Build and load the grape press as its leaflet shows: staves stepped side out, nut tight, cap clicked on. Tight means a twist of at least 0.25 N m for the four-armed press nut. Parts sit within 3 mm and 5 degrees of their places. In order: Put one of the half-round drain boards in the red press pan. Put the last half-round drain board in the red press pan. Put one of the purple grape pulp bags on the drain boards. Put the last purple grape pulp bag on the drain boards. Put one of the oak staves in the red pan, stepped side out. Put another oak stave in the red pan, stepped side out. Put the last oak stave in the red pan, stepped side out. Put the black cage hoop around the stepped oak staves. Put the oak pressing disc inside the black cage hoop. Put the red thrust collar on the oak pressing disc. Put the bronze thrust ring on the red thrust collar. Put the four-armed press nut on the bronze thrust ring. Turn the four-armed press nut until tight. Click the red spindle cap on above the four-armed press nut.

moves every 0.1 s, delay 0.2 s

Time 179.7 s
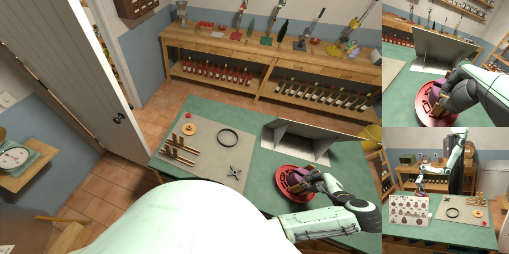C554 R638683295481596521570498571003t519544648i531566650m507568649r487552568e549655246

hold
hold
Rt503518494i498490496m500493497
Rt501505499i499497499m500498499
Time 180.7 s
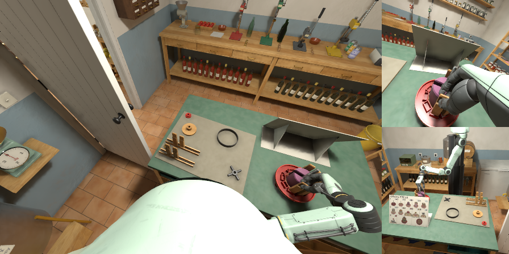C554 R638684295481596521570498571008t519542649i531568650m508569650r487552568e549655246

Ri500507499r500499506
Rt500498500i500504500m500502500r500499506
R500498500r500499507
R500490500
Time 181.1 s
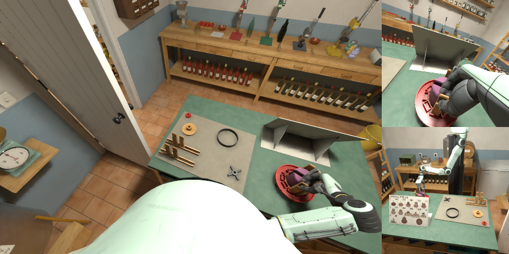C554 R638685295481596521570498571019t519537649i531575650m508575650r487550571e549655246

R499481500i500499500r500499504
R495476501
R487476503
R472481506501499501500r500500501
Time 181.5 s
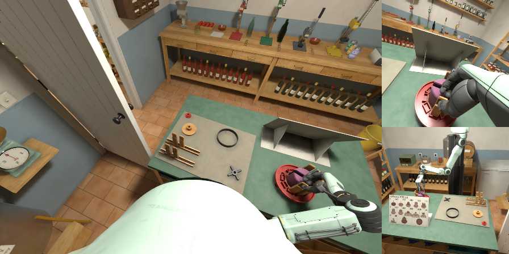C554 R638680295481596521570498571019t519537649i531575650m508575650r487549578e550655246

R457487509501497501500
R445493512501496501500
R438498515501496501500
R436502517500496501500
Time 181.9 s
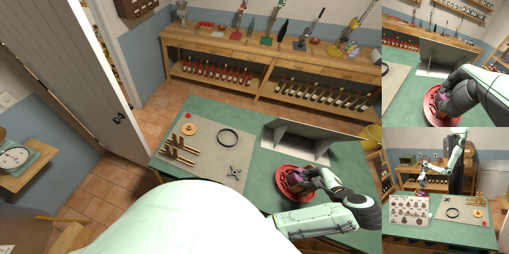C554 R626672297481596521569498572018t519537649i531575650m508575650r487549580e544658246

R437503518500496502500
R438503520501496502500
R438502522501495502500
R438502524500495502500
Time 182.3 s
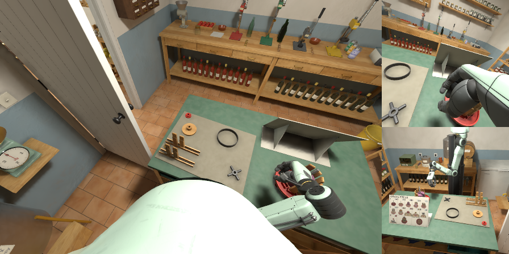C554 R599672304480596521565498576018t519537649i531575650m508575650r487549580e525664245

R439502525500495502500
R439502525501495502500
R440502525501495502500
R444502523501495502500
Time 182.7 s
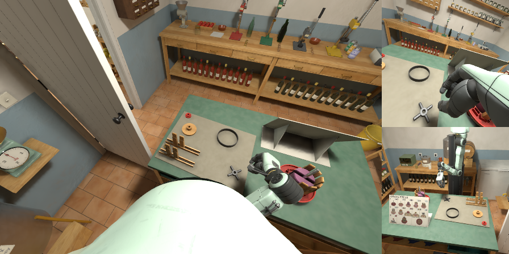C554 R572672314477595519560498580018t519537649i531575650m508575650r487549580e508667242

R446503522501496502500
R448504520501496502500
R450504518501496502500
R451504517501496502500
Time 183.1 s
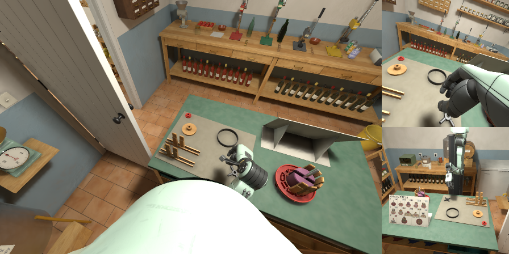C554 R547673324475595518555499583018t519537649i531575650m508575650r487549580e498667235

R452504517501496501500
R452504516501496501500
R453503516501496501500
R453503515500497502500
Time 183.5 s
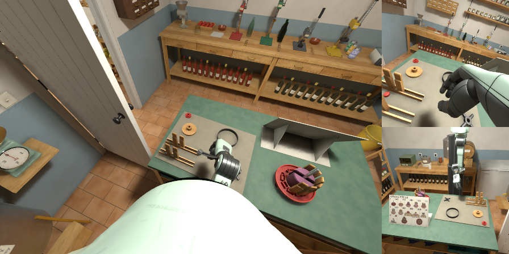C554 R525675332472595517550500586018t519537649i531575650m508575650r487549580e496666228

R453503515500497502500
R452503515501497501500
R452503515501497501500
R453504515500497501500
